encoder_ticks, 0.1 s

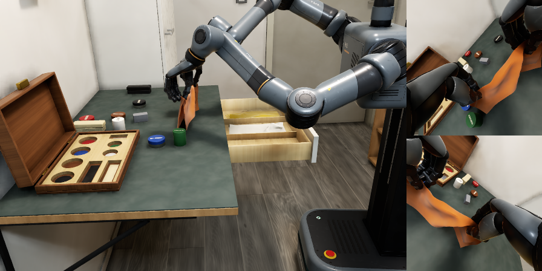R joints 118 43 -114 91 86 -49 75, 690 -24 935, 0 0 -100, 100 3 0, 0, tips 22 39 123, 24 56 124, 6 54 123, -14 59 121. L joints 58 36 -30 89 44 -86 29, 704 141 936, 0 0 -100, -98 22 0, 0, tips 22 -40 123, 24 -56 124, 6 -53 123, -14 -60 121. Torso joints 503. Base. Camera 506 1247 1296, 11 -90 -41, -99 -10 -4
3394,2532,753,3079,3028,1494,2901,0,22,39,123,24,56,124,6,54,123,-14,59,121,2713,2460,1709,3055,2554,1065,2375,0,22,-40,123,24,-56,124,6,-53,123,-14,-60,121,503,0,0,2048

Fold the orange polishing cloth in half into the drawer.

3419,2547,750,3123,3019,1461,2964,0,23,43,122,24,53,124,6,53,123,-13,59,121,2714,2466,1721,3066,2581,1060,2340,0,23,-44,122,24,-53,123,6,-53,123,-14,-60,121,503,0,0,2048
